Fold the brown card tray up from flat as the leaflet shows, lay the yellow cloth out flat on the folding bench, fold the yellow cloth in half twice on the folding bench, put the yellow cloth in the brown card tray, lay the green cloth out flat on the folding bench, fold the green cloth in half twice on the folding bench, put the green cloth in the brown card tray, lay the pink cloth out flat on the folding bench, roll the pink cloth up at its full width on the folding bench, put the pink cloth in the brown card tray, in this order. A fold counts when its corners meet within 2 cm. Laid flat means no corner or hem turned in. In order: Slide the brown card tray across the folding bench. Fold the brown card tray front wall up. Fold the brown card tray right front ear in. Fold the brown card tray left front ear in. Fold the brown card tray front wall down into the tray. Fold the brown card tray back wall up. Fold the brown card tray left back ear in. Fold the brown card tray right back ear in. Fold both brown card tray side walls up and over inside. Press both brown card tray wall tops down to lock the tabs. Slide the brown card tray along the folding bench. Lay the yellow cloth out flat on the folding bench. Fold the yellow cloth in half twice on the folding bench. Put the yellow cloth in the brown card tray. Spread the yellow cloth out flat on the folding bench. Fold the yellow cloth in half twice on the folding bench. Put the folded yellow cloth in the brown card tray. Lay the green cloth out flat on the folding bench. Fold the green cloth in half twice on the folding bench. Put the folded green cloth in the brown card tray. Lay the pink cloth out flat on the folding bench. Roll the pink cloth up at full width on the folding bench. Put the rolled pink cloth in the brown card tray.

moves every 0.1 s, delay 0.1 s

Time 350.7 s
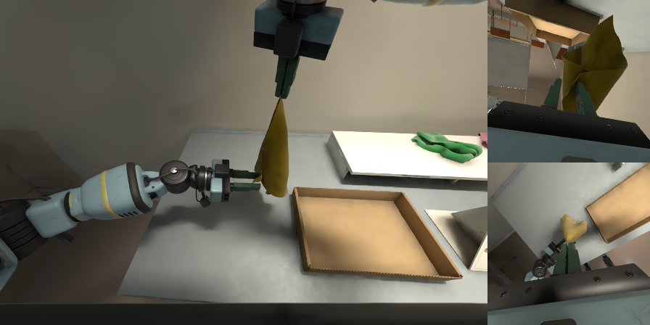C546 R519539334500598517591507458002e585504290 L511597326598518508492500600024e391580282 E500546

hold
L500500500500500500488
hold
hold
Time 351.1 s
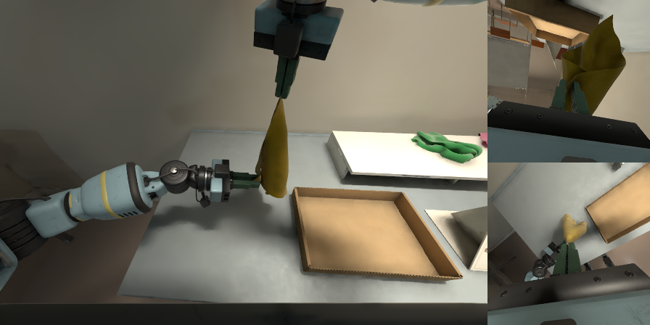C546 R519539334500598517591507458002e585504290 L511597326598518508492500600012e391580282 E500546

hold
L500500500500500500488
hold
hold
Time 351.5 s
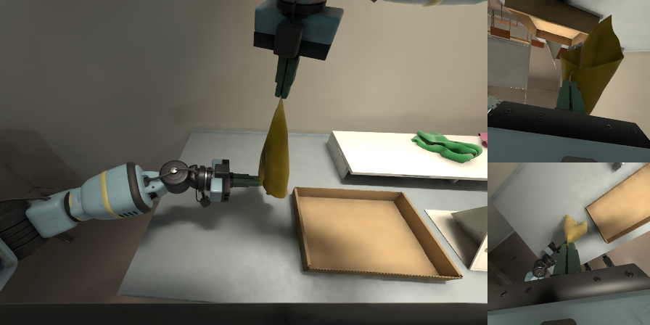C546 R519539334500598517591507458002e585504290 L511597326598518508492500600002e391580282 E500546

hold
hold
hold
hold
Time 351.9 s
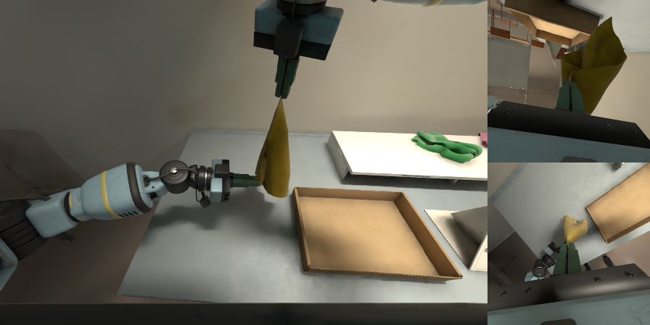C546 R519539334500598517591507458002e585504290 L511597326598518508492500600002e391580282 E500546

hold
hold
hold
hold
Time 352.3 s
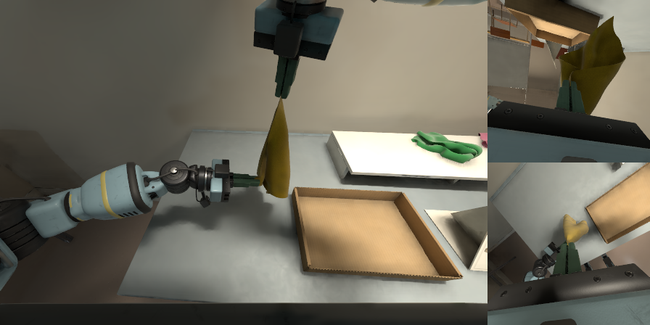C546 R519539334500598517591507458002e585504290 L511597326598518508492500600002e391580282 E500546

hold
hold
hold
hold
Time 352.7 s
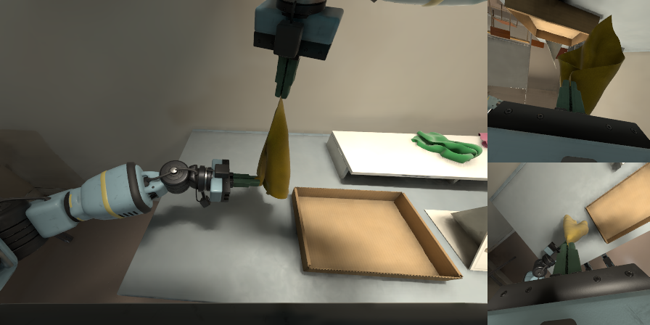C546 R519539334500598517591507458002e585504290 L511597326598518508492500600002e391580282 E500546

hold
hold
hold
hold
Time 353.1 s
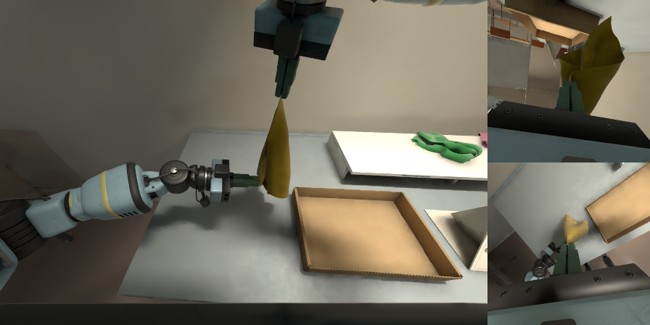C546 R519539334500598517591507458002e585504290 L511597326598518508492500600002e391580282 E500546

hold
hold
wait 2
R502498502501494500500 L492495502500500505500
R504497504502487499500 L483491505501500510500
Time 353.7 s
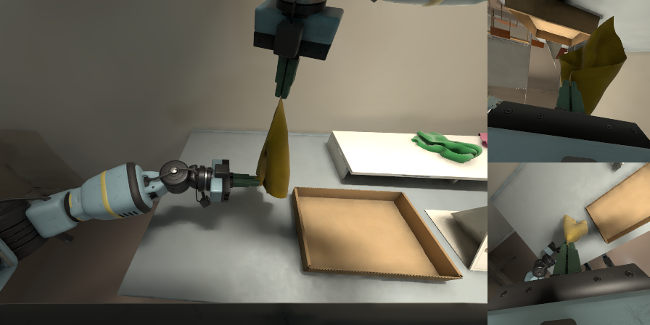C546 R519539334500598518591507459002e585504290 L511597326598519508492500600002e391580282 E500546

R505497505503484498500e505499498 L480489506501500511500e487456507
R504498505503484498500 L482491506501499511500e490457505
R504497504502484498500 L483489506501499512500e492459504
R504499504502484498500 L483489506501500512500e494462503
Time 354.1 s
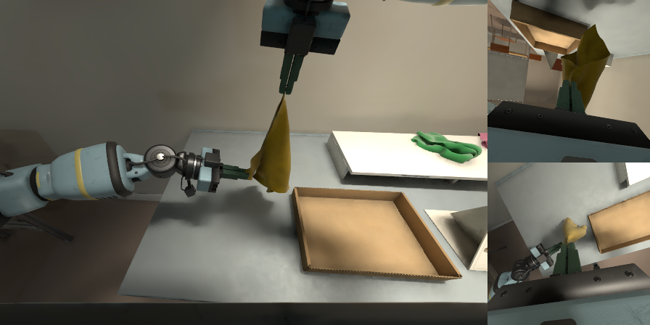C546 R521538336498598521598506482002e588505289 L502593329593534510491496600002e386563285 E500546

R504500505502484498500 L482490506501500512500
R503499504503484499500 L482488506501499511500
R503501503503484499500 L482488506501499511500
R503503503502484498500 L483489506501499512500
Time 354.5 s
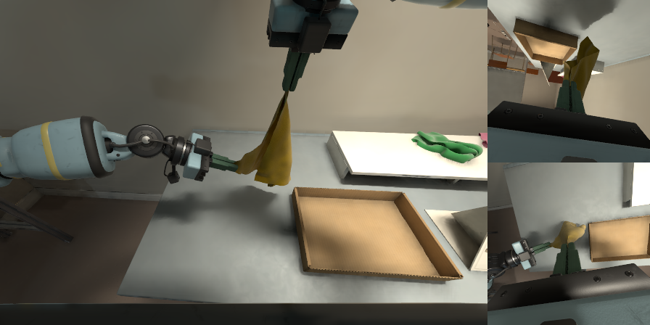C546 R523537338495597524600504507002e590506289 L494587331586550511491493599002e383547285 E500546

R502503505502485498500 L483490506501499512500
R502503505502485498500 L484490506500500512500
R501504504502484498500 L484490506500500512500
R501506504502484498500e505504500 L485490506501499511500
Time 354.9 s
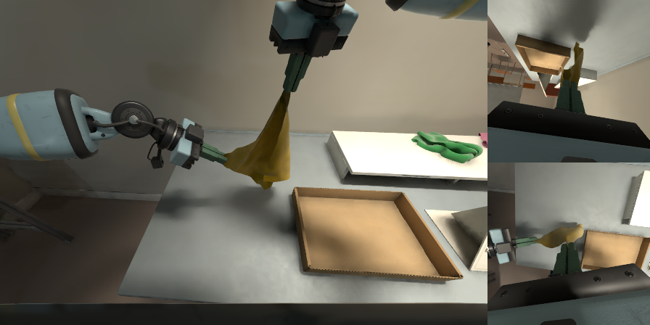C546 R524539339492596525595500531002e592509290 L487582334576564512491491599002e383535283 E500546

R502507504503484498500 L486491506502499511500
R501507504503484499500 L486492506501500512500
R501509504502484499500 L486492506501500512500
R501509504502485498500 L486492507501499511500
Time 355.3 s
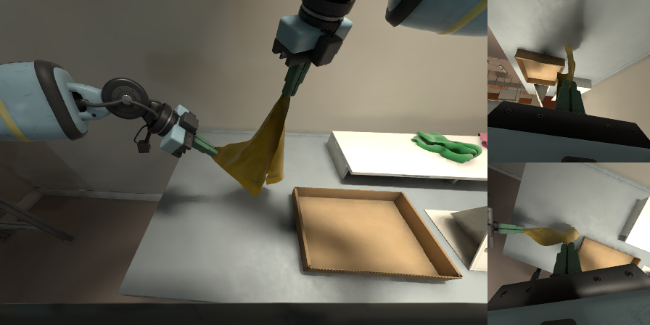C546 R524542341488596526584496553002e595512291 L480579337563576514493488599002e384527283 E500546

R500509503502485498500 L486492507501499511500
R499510503502484498500 L486492506501500511500
R499511504503484498500 L486493506501499512500
R499513504503484499500 L487494507501499512500
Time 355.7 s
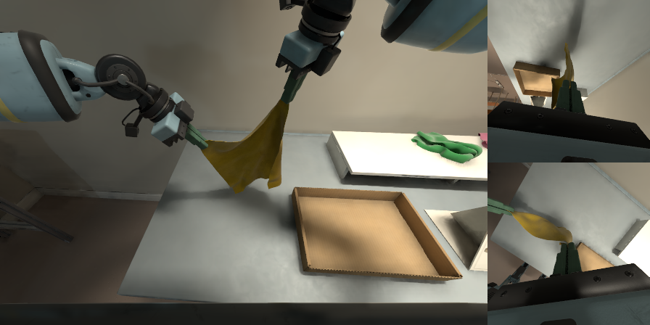C546 R524547343484595526569492572002e596516292 L474575339549586516494485599002e387520282 E500546

R499514504502484499500e504508501 L488494506501500511500e510484500
R499515504502484498500 L487493507501499511500
R498514504502485498500 L487493506501499512500
R498514503502485498500 L488493507501500512500
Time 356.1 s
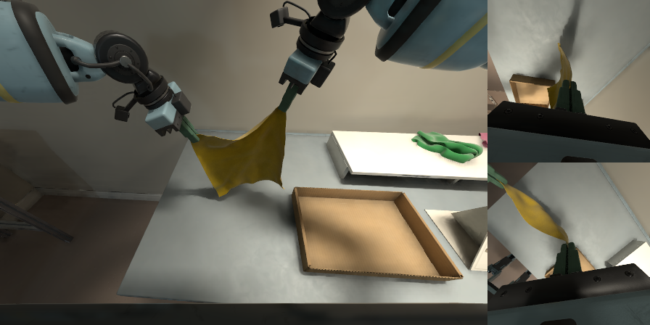C546 R523553345480595525549488586002e598520292 L468572342533593518495483598002e391513282 E500546

R498516503503484498500 L489495507501500511500
R497517504503484499500 L489495507501499511500
R496517503502485499500 L489495507502499511500
R496517503502484498500 L489495507502499512500
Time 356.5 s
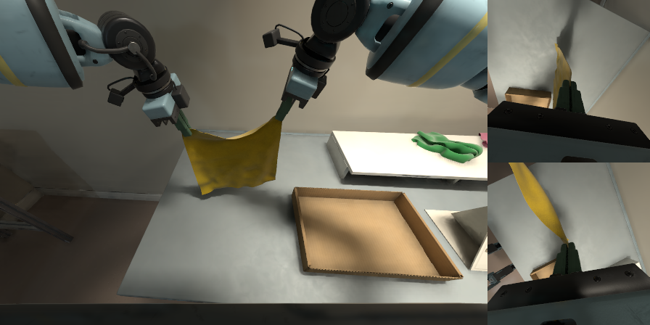C546 R522560346477594523527483595002e599525294 L463570345517597519498481598002e396509283 E500546

R495519503502484498500 L491494506501499512500
R495518503502486498500e499508502 L493494506501500511500
R498511502502491499500e499503501 L495497504
L498499502500500502500
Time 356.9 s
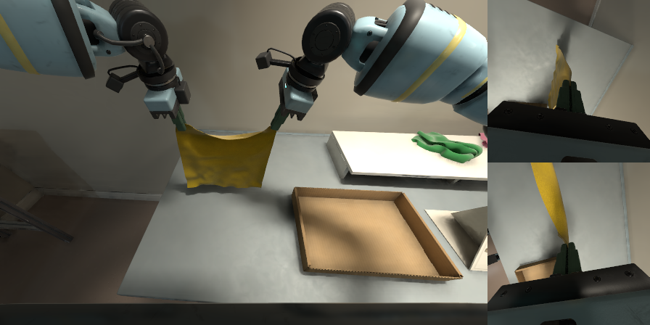C546 R520568347475594521504480598002e598530295 L459568348501598521501479598002e402505284 E500546

hold
hold
hold
hold
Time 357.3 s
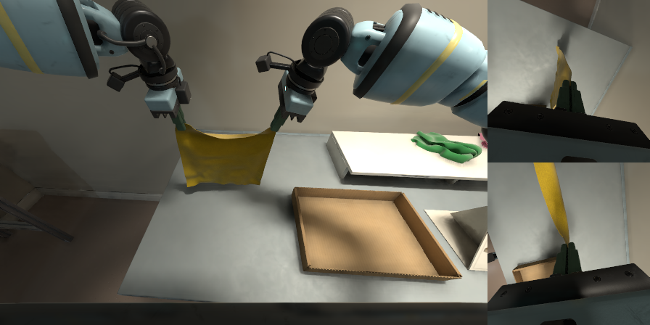C546 R520568348474594521503479598002e598530295 L459568348500598521501479598002e403505285 E500546

hold
hold
hold
hold
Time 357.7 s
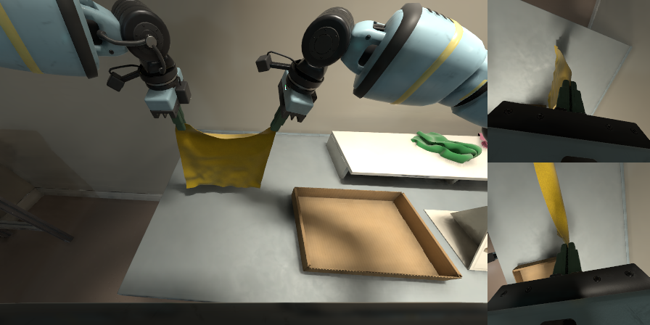C546 R520568348474594521503479598002e598530295 L459568348500598521501479598002e403505285 E500546

hold
hold
hold
R500500485496499499500 L499501485497500500500
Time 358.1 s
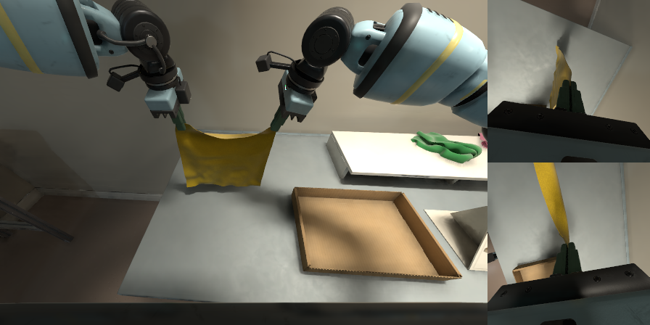C546 R520568348474594521503479598002e598530295 L459568348500598521501479598002e403505285 E500546

R500501470493499499500 L499502471494500500500
R500501466492499499500 L499501466493500500500e492495491
R501502466492499498500e506497496 L500501466492500500500e493495492
R502502467492499498500 L501502467491500500500e493497494
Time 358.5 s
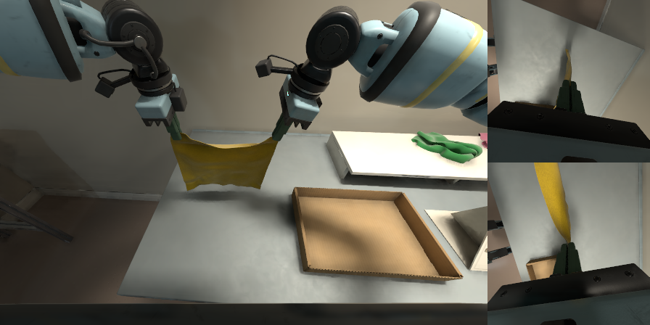C546 R520568336475596511502489599002e601530294 L459568336500599512501488599002e400503282 E500546

R501500467492499499500 L500500467492500500500
R501504466491499499500 L499502465491500500500
R501502466492499499500 L499500464492500500500e488508496
R500501466492499498500e504498498 L499500465492500500500e488509497
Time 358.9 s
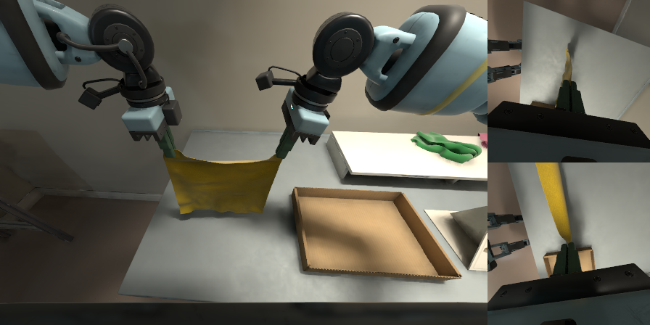C546 R521569321477597500501500600002e603530293 L459569321500600500501500600002e396502279 E500546

R500501467492499498500 L498501467492500500500
R500499471493499499500 L499500472492500500500
R501502475493499500500 L499503476492500500500
R501502477493499500500 L500503479493500500500
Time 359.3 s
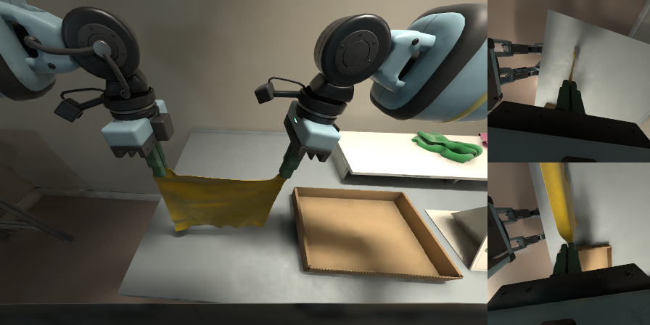C546 R521569307479597489499511599002e605529291 L458569307500599489500511599002e391504277 E500546

R500502477493499500500 L499503478493500501500
R499502477493499500500 L499502477493500501500
R500502477493500500500e503500498 L499502477494500500500e496499496
R500502478493499500500 L499502477494500500500e496499496
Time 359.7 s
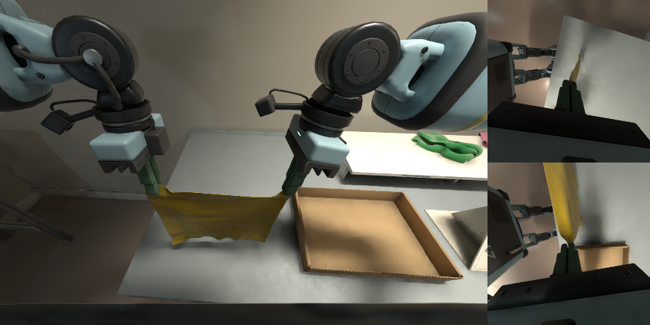C546 R521570297479596479498521598002e606531291 L458570297500598479500521598002e390506276 E500546

R500503478493499500500 L500502477493500500500e497501498
R500504478493499500500 L501503478493500500500e497502499
R500502479494499500500 L501502478493500500500e497502499
R500501479494500500500 L500501478493500500500e497502499
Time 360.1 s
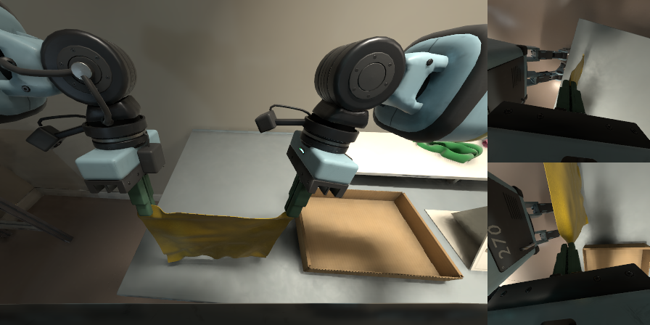C546 R521571287479593469497531595002e607532290 L458571287500595470500530595002e388506275 E500546

R501502480494500500500 L500503479494500500500e497502499
R501505487496499500500 L500506487496500500500
R500508498 L500508498
R499510511500500500500 L499509511500500500500
